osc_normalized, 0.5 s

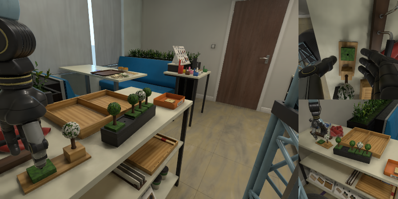R 540 -47 86, 1 0 -100, 89 -45 1, 67, tips 0 -47 175, 30 44 178, 0 44 178, -30 44 178. Camera 176 214 364, 19 -92 -34, -97 -22 4

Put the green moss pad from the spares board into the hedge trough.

[-0.010, -0.031, -0.269, 0.000, 0.000, -0.007, 0.11, 0.000, 0.000, 0.000, 0.000, 0.000, 0.000, 0.000, 0.000, 0.000, 0.000, 0.000, 0.000]
